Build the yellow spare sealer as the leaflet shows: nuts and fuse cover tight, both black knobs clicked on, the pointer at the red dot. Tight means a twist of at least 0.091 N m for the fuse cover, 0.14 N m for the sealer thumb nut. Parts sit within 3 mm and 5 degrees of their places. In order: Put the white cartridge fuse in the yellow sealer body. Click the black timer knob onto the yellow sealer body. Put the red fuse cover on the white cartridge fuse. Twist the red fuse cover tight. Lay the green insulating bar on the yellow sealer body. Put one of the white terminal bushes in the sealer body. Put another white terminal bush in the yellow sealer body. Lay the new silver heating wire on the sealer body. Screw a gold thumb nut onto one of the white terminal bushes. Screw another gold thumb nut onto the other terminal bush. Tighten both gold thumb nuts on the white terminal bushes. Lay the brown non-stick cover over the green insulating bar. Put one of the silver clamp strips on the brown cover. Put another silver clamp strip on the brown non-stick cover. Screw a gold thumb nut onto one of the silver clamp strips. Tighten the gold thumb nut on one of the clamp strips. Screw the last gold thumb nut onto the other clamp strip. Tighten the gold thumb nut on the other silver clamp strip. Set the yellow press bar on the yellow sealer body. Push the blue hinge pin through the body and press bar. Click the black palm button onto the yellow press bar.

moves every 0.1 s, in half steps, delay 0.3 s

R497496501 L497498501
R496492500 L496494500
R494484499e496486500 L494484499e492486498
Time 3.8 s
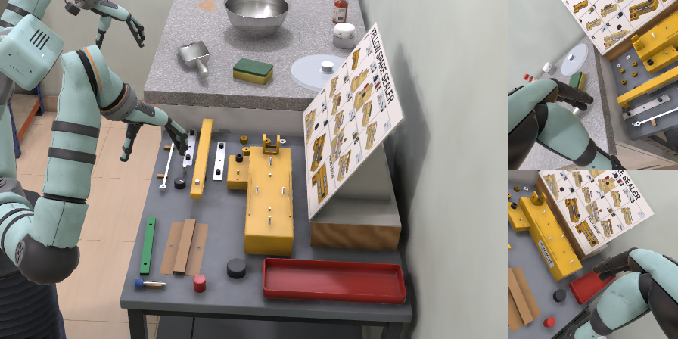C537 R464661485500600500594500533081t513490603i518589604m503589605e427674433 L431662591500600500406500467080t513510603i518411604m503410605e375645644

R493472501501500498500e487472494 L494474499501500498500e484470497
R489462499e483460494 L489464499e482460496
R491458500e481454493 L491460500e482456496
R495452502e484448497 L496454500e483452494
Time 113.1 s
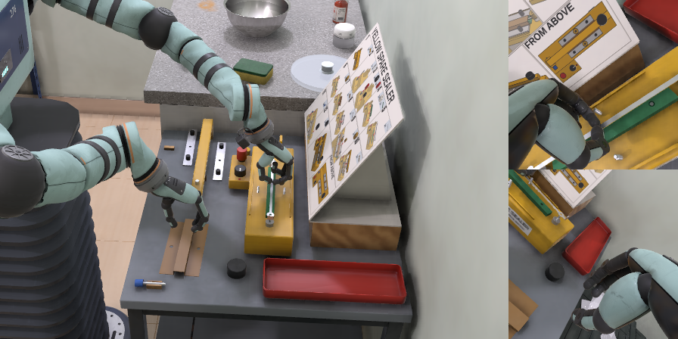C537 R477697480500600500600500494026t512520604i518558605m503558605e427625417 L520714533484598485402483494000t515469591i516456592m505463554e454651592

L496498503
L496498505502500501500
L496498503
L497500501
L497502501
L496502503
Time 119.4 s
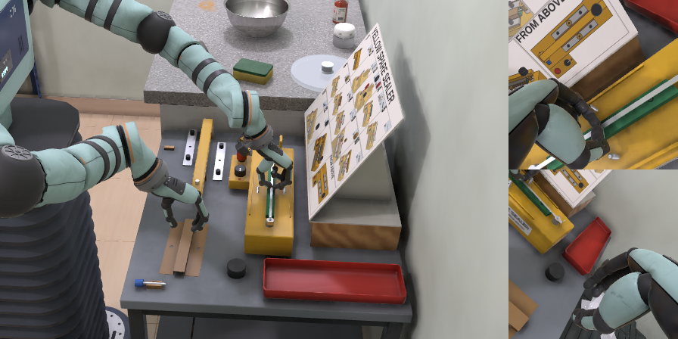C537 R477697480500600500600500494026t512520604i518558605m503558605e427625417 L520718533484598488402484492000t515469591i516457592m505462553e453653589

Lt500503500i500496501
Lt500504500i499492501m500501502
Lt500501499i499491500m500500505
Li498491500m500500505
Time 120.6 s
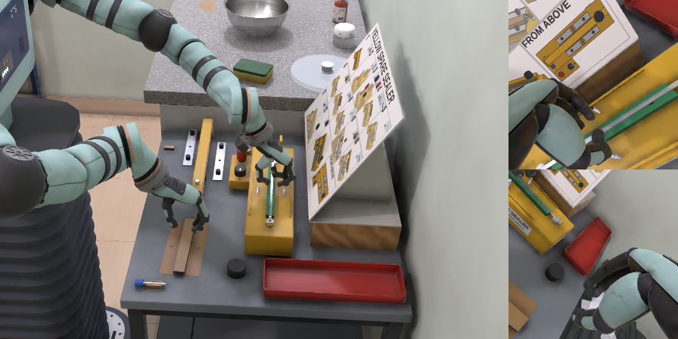C537 R477697480500600500600500494026t512520604i518558605m503558605e427625417 L520714533485598489402484492006t514473590i514444592m505463561e454651591

L459408503508510488500e511458534
L463418503509510491500i500501500
L470430503508508493500
L477444502504506495500
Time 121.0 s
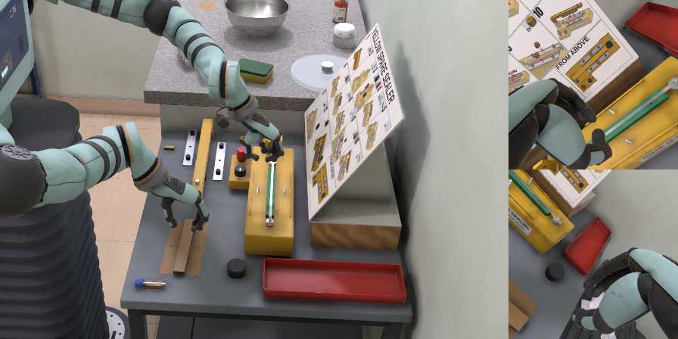C537 R477697480500600500600500494026t512520604i518558605m503558605e427625417 L512697534493600494400492498004t514473590i515448592m505463562e455646601

L484460501504504497500
L489474504
hold
L497494501
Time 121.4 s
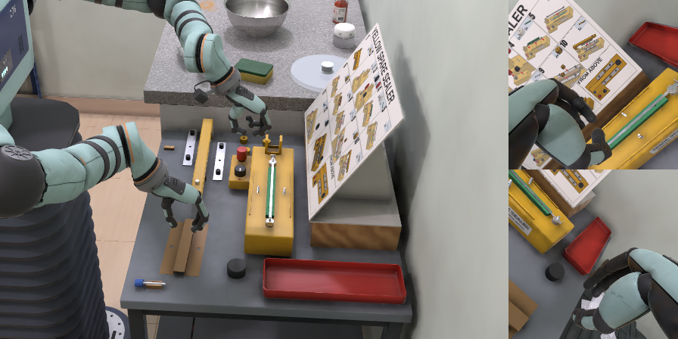C537 R477697480500600500600500494026t512520604i518558605m503558605e427625417 L506682534499600499400499504004t514473590i515449592m505463562e457638606

hold
hold
B502501500
B510507500
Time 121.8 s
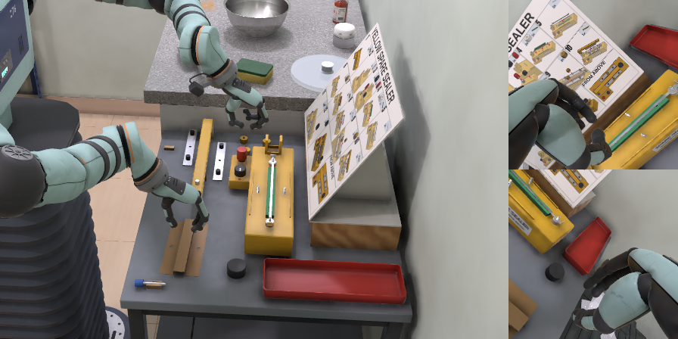C537 R477697480500600500600500494026t512520604i518558605m503558605e427625417 L505679534500600500400500505004t514473590i515449592m505463562e457636607

B522516500
B533523500
B537526501
B533523501
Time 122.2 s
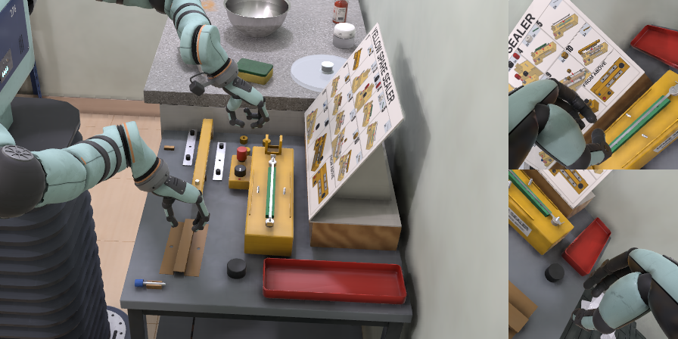C537 R478697480500600500600500494026t512520604i518558605m503558605e429625418 L506678535500600501400500505004t514473590i515449592m505463562e459636608

B523516500
hold
hold
hold
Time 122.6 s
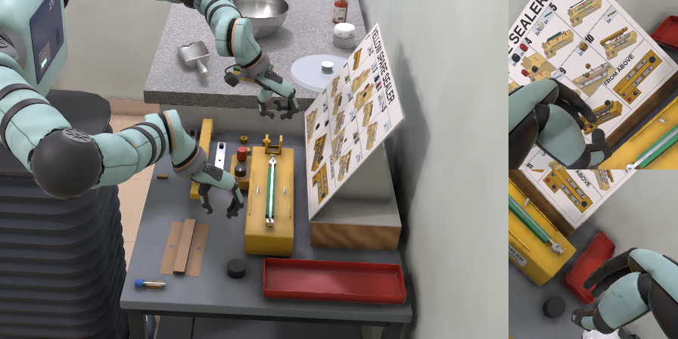C537 R495697492499600499600501495026t512520604i518558605m503558605e444625428 L524680547499600500400499505004t514473590i515449592m505463562e474637618

hold
hold
hold
hold
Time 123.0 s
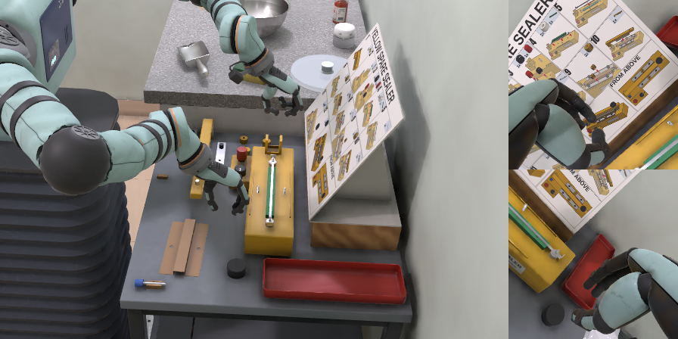C537 R494696491501600500600499494026t512520604i518558605m503558605e445624429 L523678546500600501400500505004t514473590i515449592m505463562e476636619

hold
hold
hold
R497500501 L497500501
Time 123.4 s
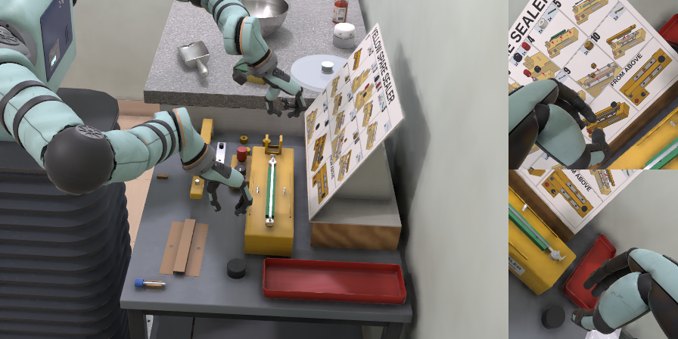C537 R497697493499600500600501495026t512520604i518558605m503558605e446625429 L525680547499600500400499505004t514473590i515449592m505463562e476636619

R501510503e495536496 L501512503e501522498
R503526504e489572490 L503528504e503546499
R501542503e489590490 L501542503e505564498
R497550501500500500500e490594493 L499548502500500500500e504568500
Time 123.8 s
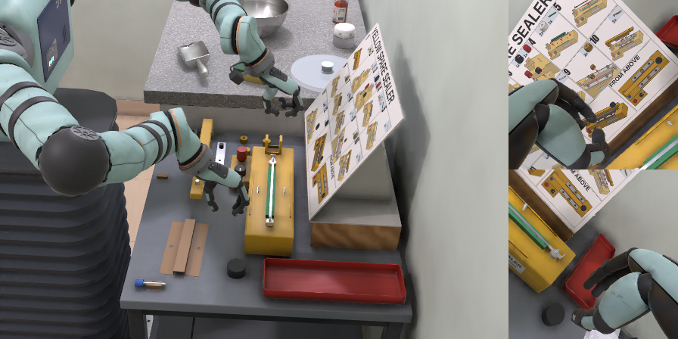C537 R495697492500600500600500494026t512520604i518558605m503558605e446625429 L524679546500600501400500505004t514473590i515449592m505463562e476637619

R496546500e492588494 L497546501e506564501
R497540501e494580495 L496540500e507560499
R496536503e495576496 L496534503e509556500
R498526504e495570496 L498524504e511550501
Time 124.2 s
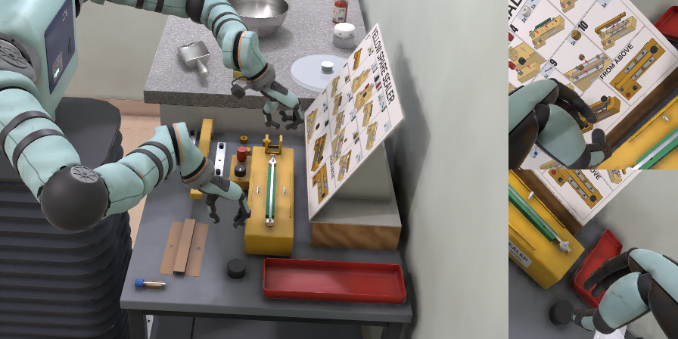C537 R496706492499600500600501494026t512520604i518558605m503558605e443643427 L524689547499600500400499505004t514473590i515449592m505463562e477649619

R499510502e495558497 L497510501e509538500
Re494532499 L497498501e504516497
hold
hold
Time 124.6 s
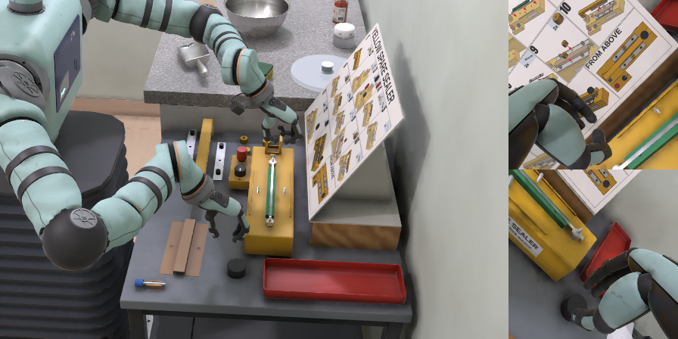C537 R496715492499600500600501494026t512520604i518558605m503558605e442659426 L524697547499600500400499505004t514473590i515449592m505463562e479661619

hold
hold
R499498502 L499498502t500501502i500499502m500500501
Lt501507508i499490509m499501510
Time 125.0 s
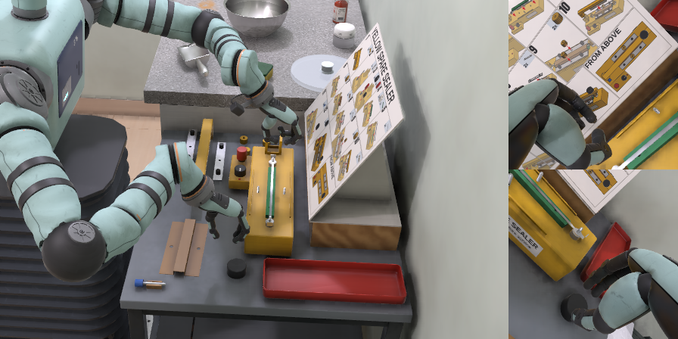C537 R496715492500600500600500494026t512520604i518558605m503558605e441663426 L524697547499600500400499505004t514473590i515449592m505463562e479663619

Lt500520514i499477513m498489529
Lt500530512i502468510m497463540
Lt500528506i504474503m499454531
Lt498519500i504488499m500461514
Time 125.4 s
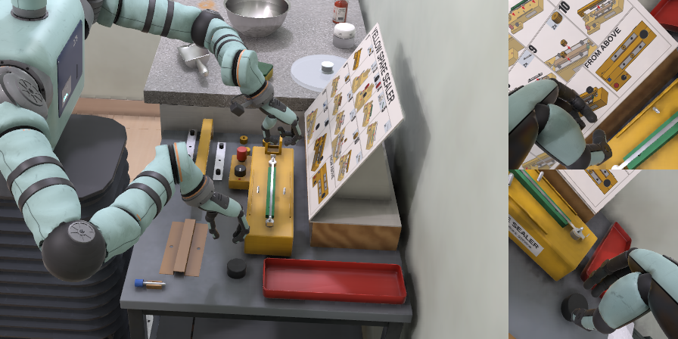C537 R496715492499600500600501494026t512520604i518558605m503558605e441663426 L524697547499600501400499505007t514474593i514446596m505464565e479663619

Lt498510498i502495499m501477502
Lm500488500
Ri500501500m500501500 Lt499499500i500498499m500498499
R499494511501498498500t501499500 L495496511t500493501i500505500m500509500
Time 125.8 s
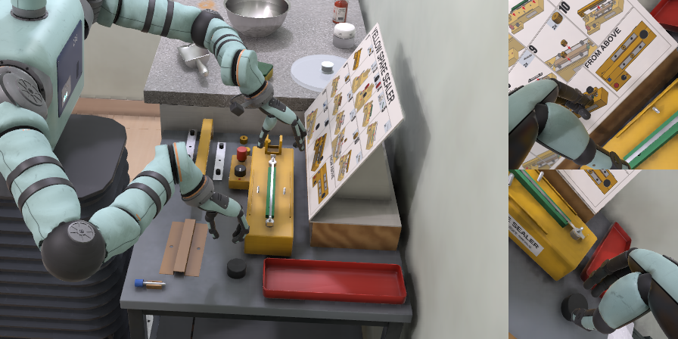C537 R496715492500600500600500494026t512520604i518558605m503558605e441663426 L524697547499600501400499505075t514506605i517414605m503422606e479663619

R501492522501494498500m500501500 L490494526t500488501i500510500m500511500
R503492541500488500500 L484492548t500486500i500508499m500512500
R503494563498480499500t500499500 L480488570t500489500m500506500
R506496587498474499500 L475486590500500500500t500496500i500505499m500505500
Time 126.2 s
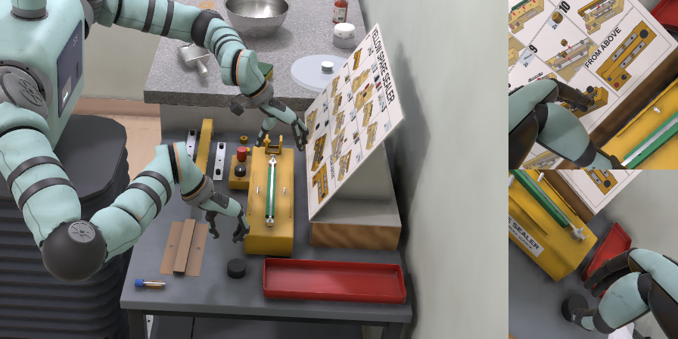C537 R496715493500600500600500495027t512520604i518559605m503559605e441663426 L524697547499600501400499505079t513507604i517417606m503415605e479663620

R506498605500470500500 L469486607t500497500m500504500
R508498614500466500500 L465486616500500500500t500495500i500502500m500501500
R507498616500464500500 L464484618t500498500i500502500m500502500
R508496614503464499500 L464482618t500497500i500503500
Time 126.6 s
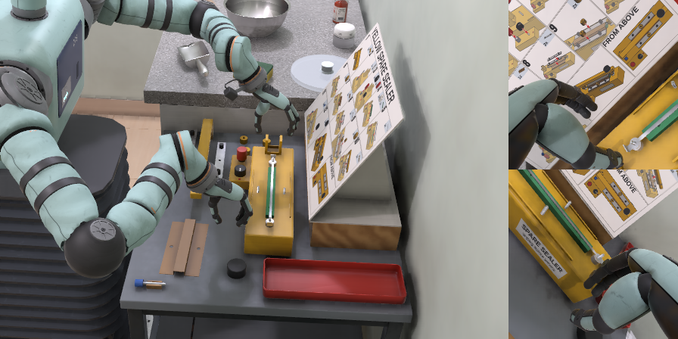C537 R497714506500600499600500509028t513519604i518559605m503560605e449668433 L520695561500600500400500505055t513494605i517426605m504426605e475663634

R508496614503466499500e548506580 L465482616t500501500i500501500
R508496614501466498500 L465484612
R508496614501464498500 L468484606
R509494613503464499500 L473484591
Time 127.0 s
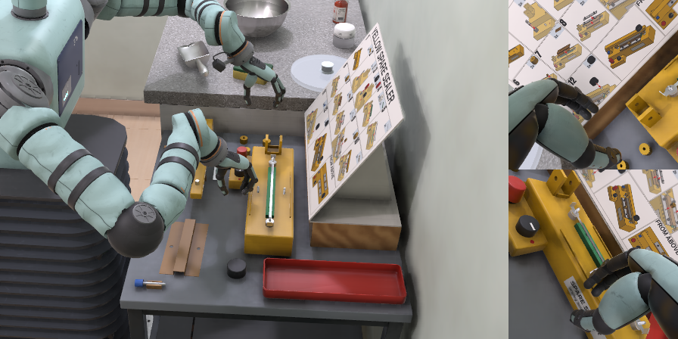C537 R500714531500600499594500535028t513519604i518559605m503560605e461673450 L513692587501600500400501505049t513491605i517429605m504429605e461658657

R509494613502464501500 L477488571500500500500
R510496611503464499500 L482490551
R510496611503464499500 L488492534
R509502604503466499500 L494494517
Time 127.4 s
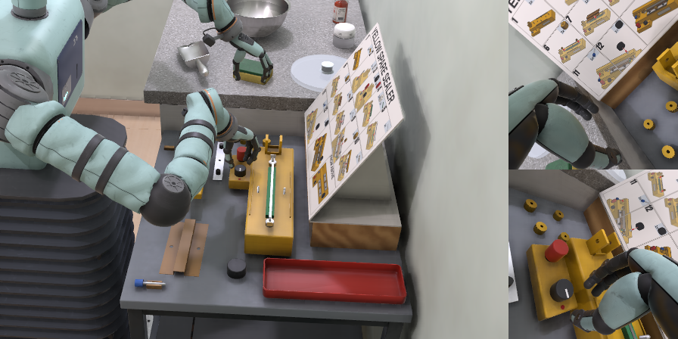C537 R502714557500600499581500558028t513519604i518559605m503560605e470672469 L506689610500600500400500505049t513491605i517430605m504429605e442648674

R508514592503470499500 L497496505
R505530564503480499500
R503546532504490497500
R500544509
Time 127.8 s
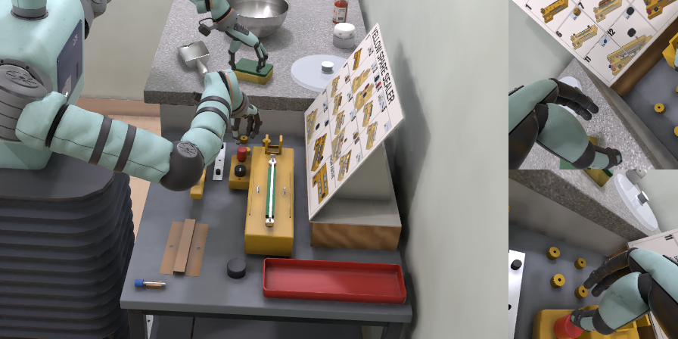C537 R505715581500600499562501578028t513519604i518559605m503560605e474670491 L504688618501600500400501505049t513491605i517430605m504429605e433642678

R499532497
R500516496
hold
R496500498
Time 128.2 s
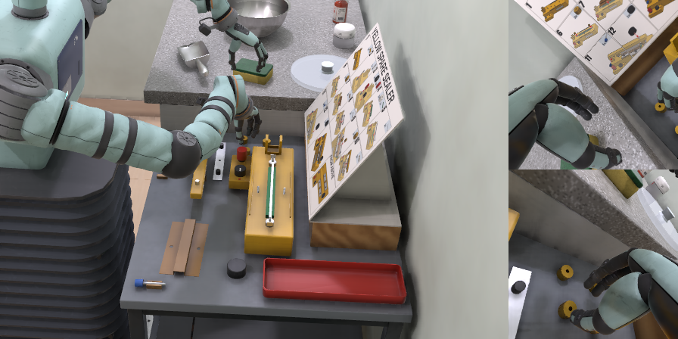C537 R505723591500600500554500584028t513519604i518559605m503560605e471673501 L504688619500600500400500505049t513491605i517430605m504429605e433642678

R496498498
hold
hold
R499496497
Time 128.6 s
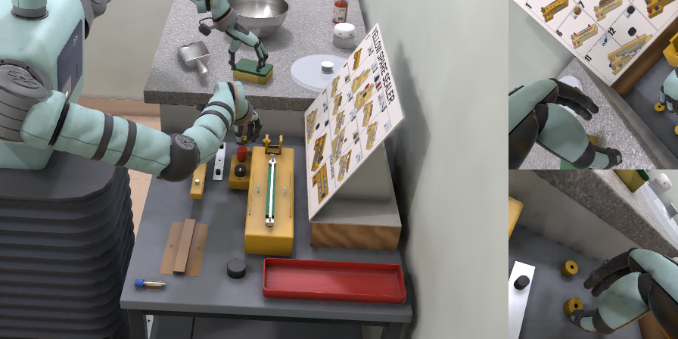C537 R506726591501600500554499584028t513519604i518559605m503560605e470675501 L504688619500600500400500505049t513491605i517430605m504429605e433642678

L498496495
R499496497
hold
hold
hold
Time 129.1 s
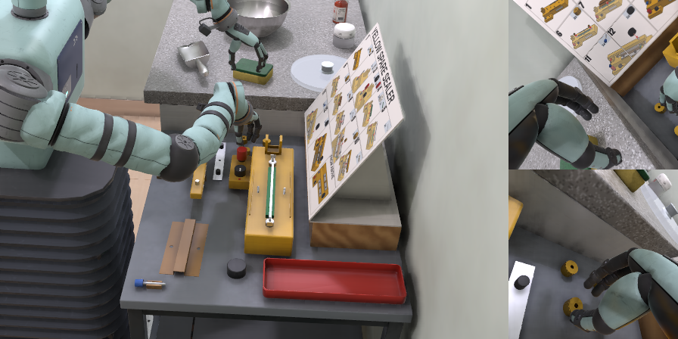C537 R506726591501600500554499584028t513519604i518559605m503560605e470675501 L504688618500600500400500505049t513491605i517430605m504429605e433642678

R497502496499502502500
R495510496497502501500
R495516496
R497518496500500500500
R496514498
R496508498
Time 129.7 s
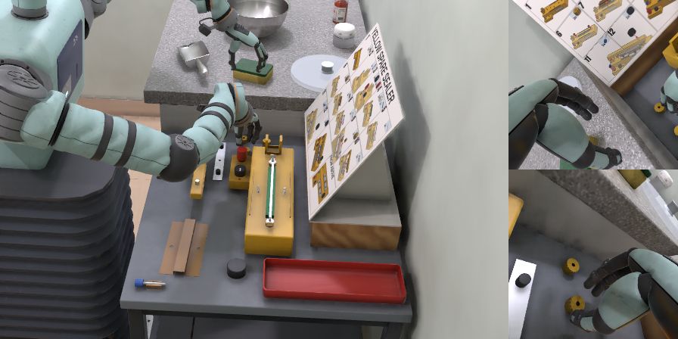C537 R505727590500600499555500583028t513519604i518559605m503560605e470675501 L504688618500600500400500505049t513491605i517430605m504429605e433642678

hold
hold
hold
Rt500505500i499495500m500495500
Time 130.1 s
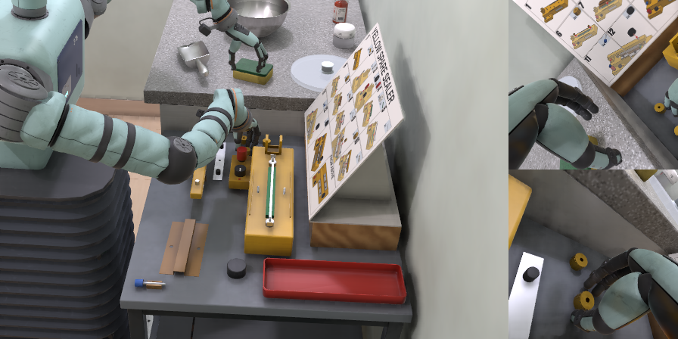C537 R505731590500600499555501583028t513519604i518559605m503560605e469677501 L504688618500600500400500505049t513491605i517430605m504429605e433642678

hold
Ri500495500m500494500
Rt500504500i500495500m500494500
Rt500503500i500495500m500494500
Rt500501500i500495500m500496500
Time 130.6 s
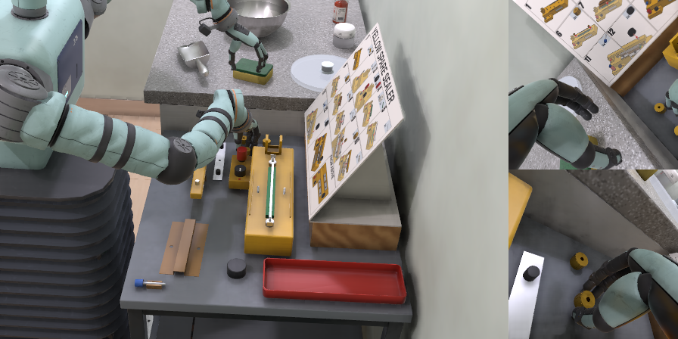C537 R505731590500600499555501583020t513522604i517555605m503555606e469677501 L504688618500600500400500505049t513491605i517430605m504429605e433642678

Ri500499500m500498499
Rt500506499i500497499m500498499
R498490499t501511497i500495498m500497498
R498474499t501512497i500494498m500496498
R499450497
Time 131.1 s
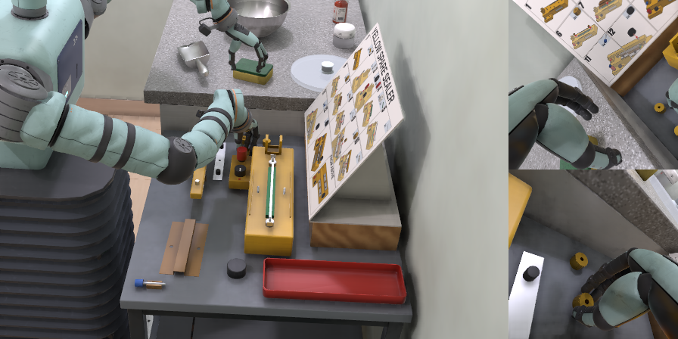C537 R505731590500600499555501583016t513523605i518551606m503551606e469677501 L504688618500600500400500505049t513491605i517430605m504429605e433642678

R500426496t500511497i499493498m500495498
R501416478500502500500e525456474
R506416445500508500500
R510434412499516502500
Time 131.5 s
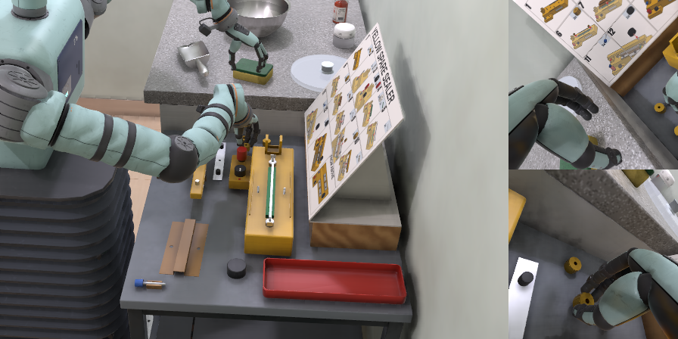C537 R506726590500600499555501583013t513525604i518550605m503551605e470675500 L504688618500600500400500505049t513491605i517430605m504429605e433642678

R514464390499520502500
R516488377500522500500
R518496373500522500500
R517498375499522502500
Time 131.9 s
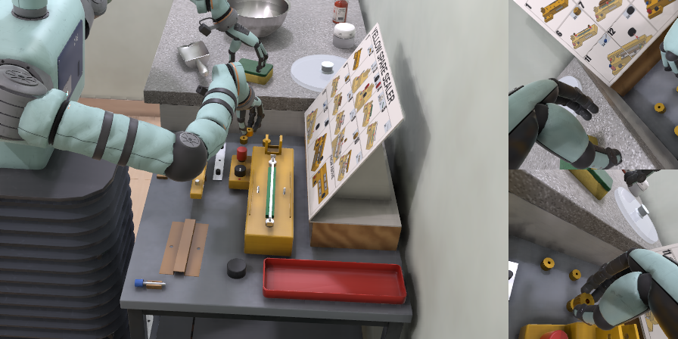C537 R507709579500600500560500580013t513525604i518550605m503551605e475667489 L504688618500600499400500505049t513491605i517430605m504429605e433642678

R516498377499522502500 L498498499
R516498377499522502500
R517496375499522502500
R518496378499522502500
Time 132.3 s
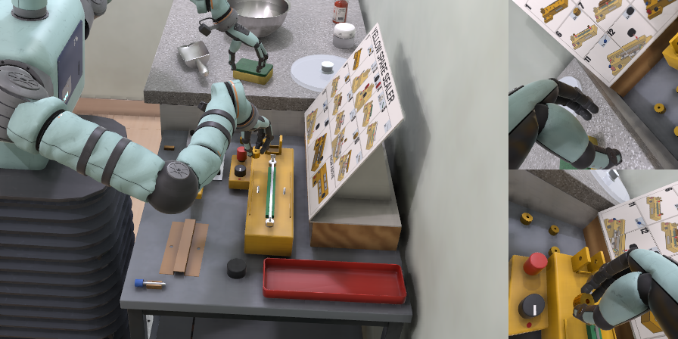C537 R511708553500600500573500569013t513525604i518550605m503551605e472666466 L504688618500600500400500505049t513491605i517430605m504429605e433642678

R517496384500520500500
R512496400498518499500
R510498418497514501500
R507502443499510502500
